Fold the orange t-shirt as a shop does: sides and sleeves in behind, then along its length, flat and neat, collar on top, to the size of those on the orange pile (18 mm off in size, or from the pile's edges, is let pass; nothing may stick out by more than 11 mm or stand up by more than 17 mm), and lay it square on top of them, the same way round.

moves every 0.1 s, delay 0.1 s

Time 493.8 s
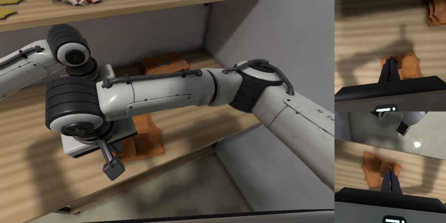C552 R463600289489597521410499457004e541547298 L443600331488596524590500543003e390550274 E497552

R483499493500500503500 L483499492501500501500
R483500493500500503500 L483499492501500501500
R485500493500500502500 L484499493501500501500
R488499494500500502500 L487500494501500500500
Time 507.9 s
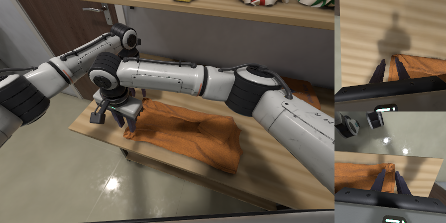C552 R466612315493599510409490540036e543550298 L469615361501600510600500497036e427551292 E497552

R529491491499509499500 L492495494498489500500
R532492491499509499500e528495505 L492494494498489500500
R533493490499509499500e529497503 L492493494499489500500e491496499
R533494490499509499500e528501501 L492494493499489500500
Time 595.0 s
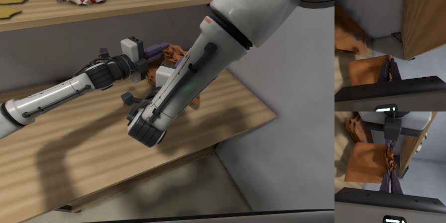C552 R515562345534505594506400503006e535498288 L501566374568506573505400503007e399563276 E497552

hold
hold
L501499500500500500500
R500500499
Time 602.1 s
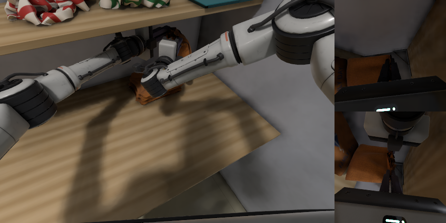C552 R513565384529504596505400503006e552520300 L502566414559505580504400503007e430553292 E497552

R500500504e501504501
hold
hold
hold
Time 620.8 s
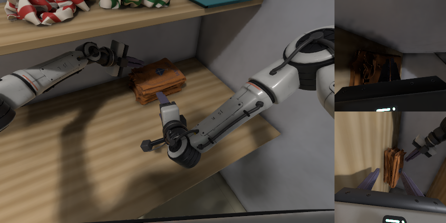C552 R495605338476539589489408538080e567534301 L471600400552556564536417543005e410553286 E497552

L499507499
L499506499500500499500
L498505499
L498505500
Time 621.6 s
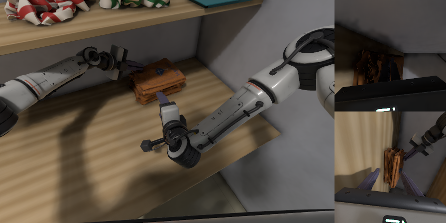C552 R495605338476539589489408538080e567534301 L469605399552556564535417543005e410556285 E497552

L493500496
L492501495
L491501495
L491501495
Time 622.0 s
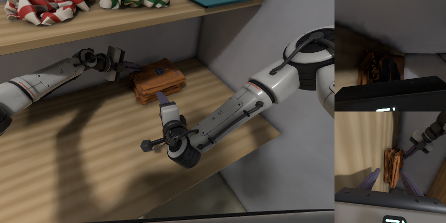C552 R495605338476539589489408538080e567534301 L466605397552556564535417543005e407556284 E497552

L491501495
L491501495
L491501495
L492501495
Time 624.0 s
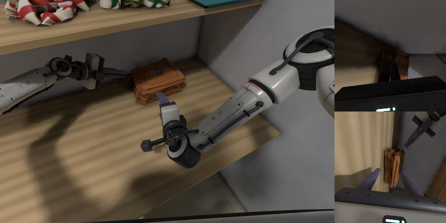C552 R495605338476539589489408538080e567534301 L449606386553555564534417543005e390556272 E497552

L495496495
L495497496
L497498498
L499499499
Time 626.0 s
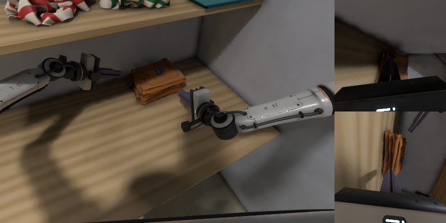C552 R516606355464538585485408535004e602540290 L446604384553555565534416543005e387555270 E497552

R518502521501496500500
R518503521501496500500
R518503524501496501500
R518502527501496501500
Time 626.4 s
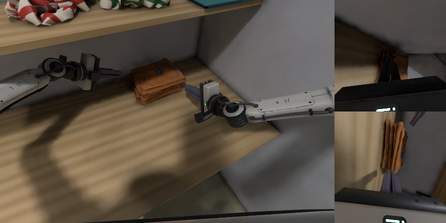C552 R524607365458537583483407533004e608539286 L446604384553555565534416543005e387555270 E497552

R517503528501496501500
R515504529501496501500
R511505528501496500500e497510501
R506505526501497500500
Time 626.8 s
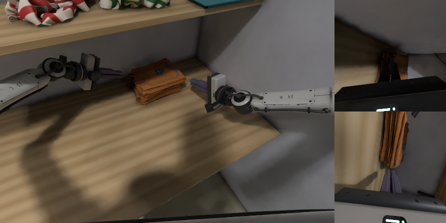C552 R531609378453535581482406530004e611543283 L446604384553555565535416543005e387555270 E497552

R499505523500497500500
R495505520500497500500
R492504519501498500500
R490504519501499500500
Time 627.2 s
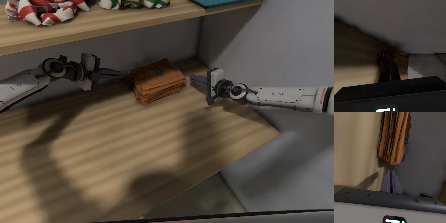C552 R530611388449535579481406529004e608549285 L446604384553555565535416543005e387555270 E497552

R490504520500499500500
R490504519500499500500
R490504519500499500500
R490504518500499500500
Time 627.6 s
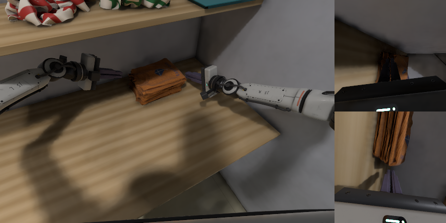C552 R526613396447535577480406528004e601557287 L446604384553555565535416543005e387555270 E497552

R491505517500499500500
R492505516
R493504515501499500500
R493503513
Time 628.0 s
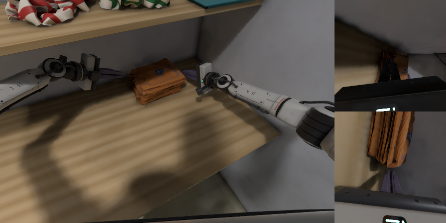C552 R522615403446535576480406528004e591568287 L446604384553555565535416543005e387555270 E497552

R496503508500500500500
hold
hold
hold
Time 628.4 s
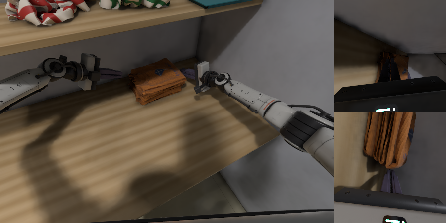C552 R520616406445535576480406528004e584572288 L446604384553555565535416543005e387555270 E497552

R500500500
R499500499
R498500498
R497499499
R496500499
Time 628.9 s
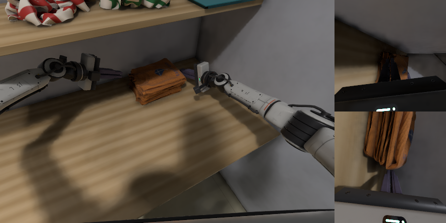C552 R520616406445535576480406528004e585572288 L446604384553555565534416543005e387555270 E497552

R496500498
R496500497
R496500498500500501500
R496501497
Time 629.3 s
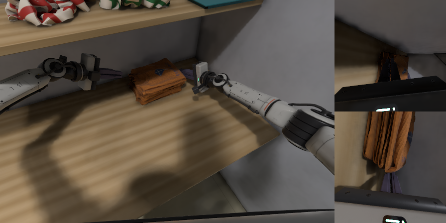C552 R518616405445534576480406528004e585571288 L446604384553555565534416543005e387555270 E497552

R496501497
R495500497
R495500498
R496500498
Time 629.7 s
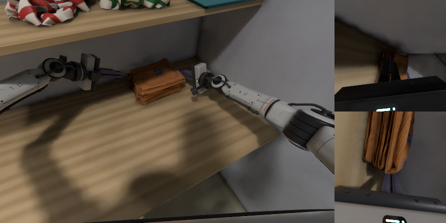C552 R516616404445534576480406528004e585571288 L446604384553555565535416543005e387555270 E497552

R496500498
R497499498
R498499498
R498500499
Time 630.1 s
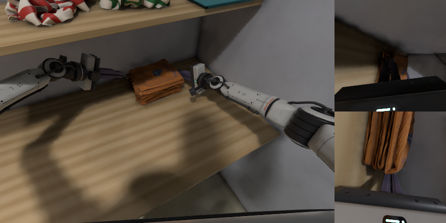C552 R515616403445534576480406528004e586570289 L446604384553555565534416543005e387555270 E497552

hold
hold
hold
hold
R503499501
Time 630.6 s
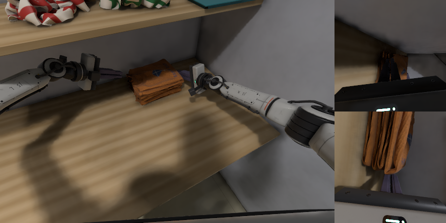C552 R514616403445534576480406528004e586569289 L446604384553555565534416543005e387555270 E497552

R507499503
R510498504
R508497504
R507495503501500500500
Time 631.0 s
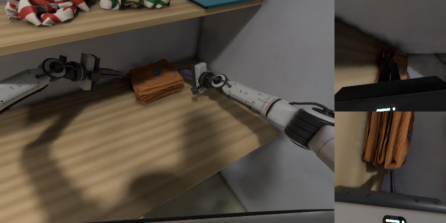C552 R517615404445534576480406528004e586570288 L446604384553555565535416543005e387555270 E497552

R504493502501499500505
R502489501501499501500
R500484500502499501516
R499480499502498501500
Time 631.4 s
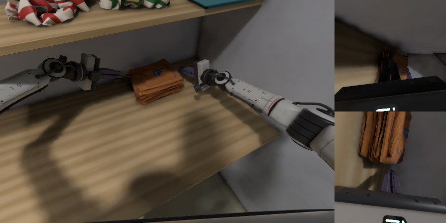C552 R519611405444533576481405526004e587570288 L446604384553555565534416543005e387555270 E497552

R499477500502498502531e507497499
R499476500502498502500
R498476499502497502540
R497475499503497502540
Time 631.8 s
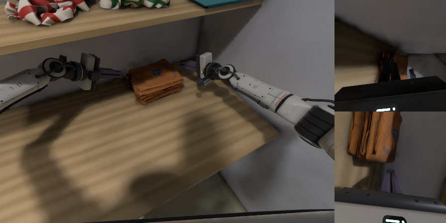C552 R518601405441529575482404523014e590568288 L446604384553555565534416543005e387555270 E497552

R494477498503496502540
R488478496503495502500
R484480495502495502536
R481483494502495502500
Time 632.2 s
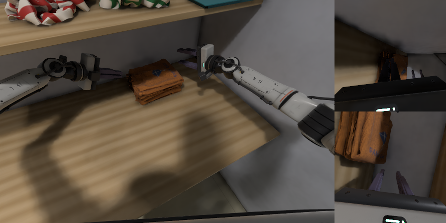C552 R515591404435524572484403518044e592567288 L446604384553555565534416543005e387555270 E497552

R480488494503495502540
R481494494502495502531
R481497495501495502520
R479499495501495501500
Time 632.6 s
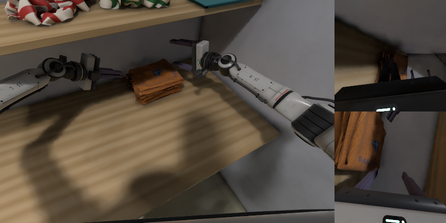C552 R506586401429520568485402514099e589568288 L446604384553555565534416543005e387555270 E497552

R479499496501495501500
R480499496500496501500
R479499496500496501500
R480499497501496500500
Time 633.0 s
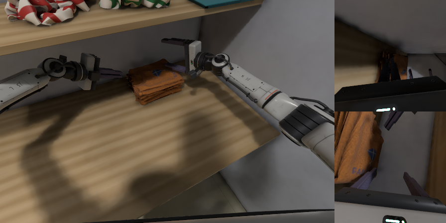C552 R497586399425519563486402512100e583570290 L446604384553555565535416543005e387555270 E497552

R481500497501496500500
R483499497500497501500
R486500498500498501500
R492500499
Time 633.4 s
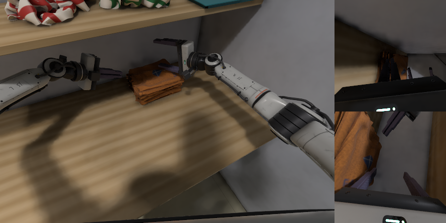C552 R489586398421517559486402510100e577570291 L446604384553555565535416543005e387555270 E497552

R497500499
hold
hold
hold
R500502501
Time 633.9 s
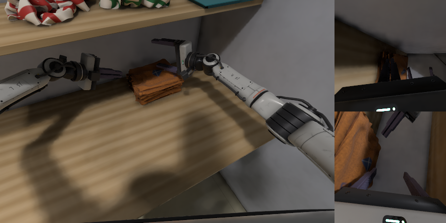C552 R488586398421517559486401510100e575570291 L446604384553555565534416543005e387555270 E497552

R500503501
R500504500500499500500
R500503500
R500503500
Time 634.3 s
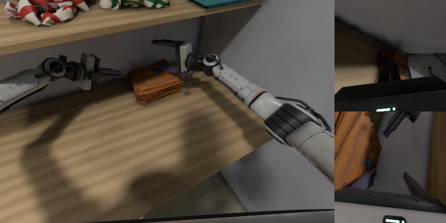C552 R488587398420517558486401510100e574571291 L446604384553555565534416543005e387555270 E497552

R500503500
R500504500
R500504500
R500503500
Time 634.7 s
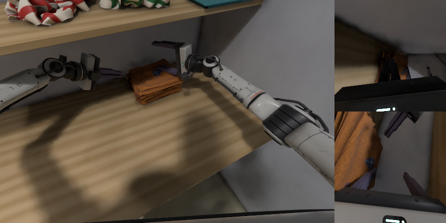C552 R488589398420517558486401510100e574571291 L446604384553555565534416543005e387555270 E497552

R500503500
R500504500
R500504500
R500504500
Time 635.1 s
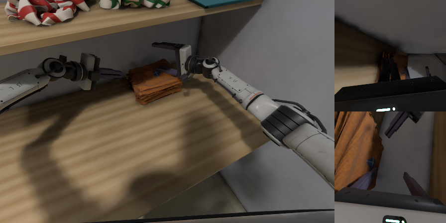C552 R488590398420517558486401510100e573572291 L446604384553555565534416543005e387555270 E497552

R500504500
R500503501
R500503501
R500503500
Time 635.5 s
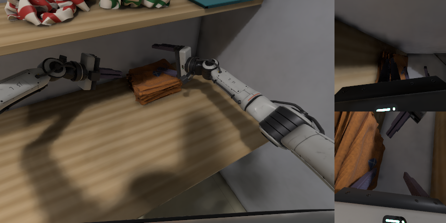C552 R488591398420517558486401510100e572573290 L446604384553555565534416543005e387555270 E497552

R500504500
R500503500
R500503500
R500502500
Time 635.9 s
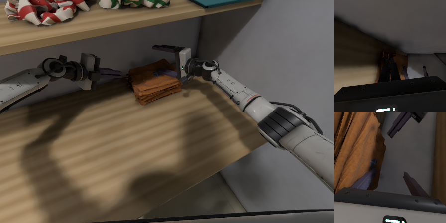C552 R488593398420517558486401510100e571573290 L446604384553555565534416543005e387555270 E497552

hold
hold
R500497500
R500493500
R500490500
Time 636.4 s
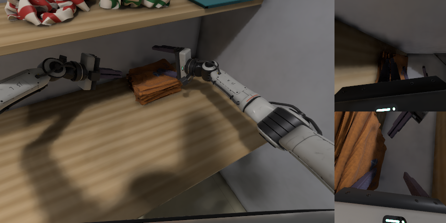C552 R488593398420517558486401510100e571573290 L446604384553555565534416543005e387555270 E497552

R500490500
R500490500499500499500
R500490499
R502490498500501500500
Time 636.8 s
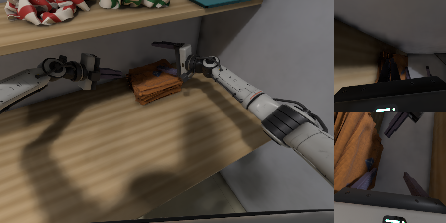C552 R488589398421518558485402511100e574571291 L446604384553555565534416543005e387555270 E497552

R504493497500502500500
R508494495500502500500
R511494493500502501500
R513496491
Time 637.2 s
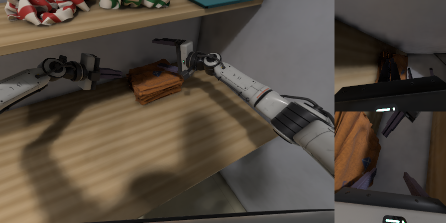C552 R490585397422518560486402511100e579569291 L446604384553555565534416543005e387555270 E497552

R513498490500501500500
R512498491
R510498492500501500500
R506500495
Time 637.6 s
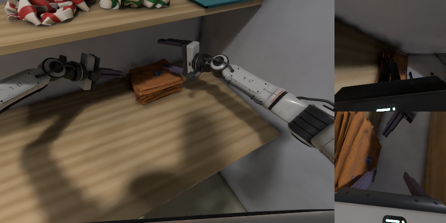C552 R495584393423518562486402511100e588568288 L446604384553555565534416543005e387555270 E497552

hold
hold
hold
R503500496500501500500 L497500495501499499500
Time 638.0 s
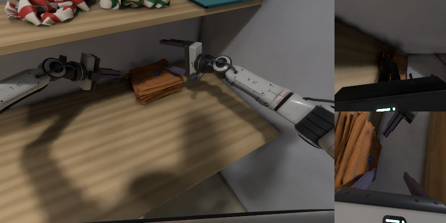C552 R497584391424518562486402512100e591568287 L446604384553555565534416543005e387555270 E497552

R505500492501503500500 L495499490502498499500
R506499489501504500500 L493500486502497499500
R506499488500503500500 L493499484502496498510
R507499487500503500500 L492500482502496498500
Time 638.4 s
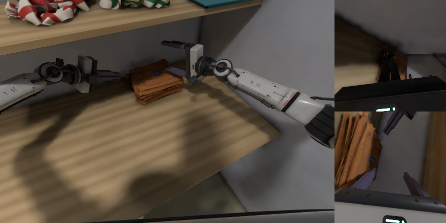C552 R498584389426517565487402511100e596564287 L444604380551553568532415542005e383555265 E497552

R507500485500504500500 L492500481502496499524
R510500485500505500500 L492499479502495499500
R512502485500505500500 L492499478502495498537
R510504483500505500500 L493499476502495497500
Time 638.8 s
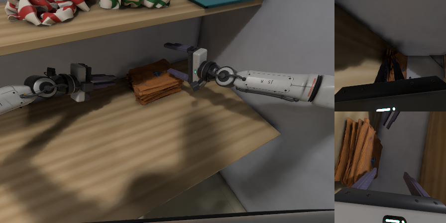C552 R502583382430517570488401512100e603547289 L441604372547549573528413541028e377551257 E497552

R510503483500506500500 L494500475503495498514
R509502482500506500500 L494499474503495498500
R510502482501506500500 L493500473502494499514
R509502482501506500500 L493499473501494500500
